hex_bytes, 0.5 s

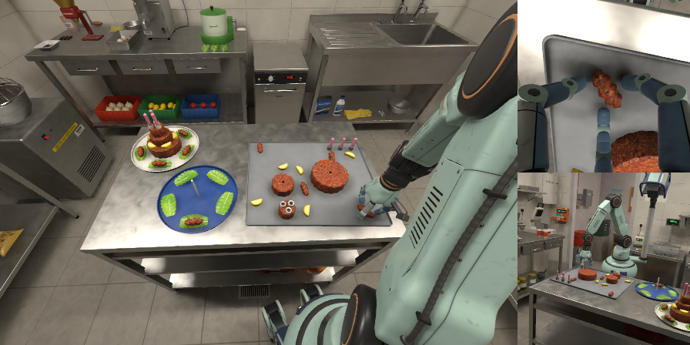R 372 616 331, 0 100 0, -95 0 33, 49, tips 0 -33 146, 28 16 146, -28 16 147. Base. Head -20 52. Camera 1497, 0 78 62, 100 0 0

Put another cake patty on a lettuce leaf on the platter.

800800800800800800BF180085E8007BC7D58018597D4801800800800800800
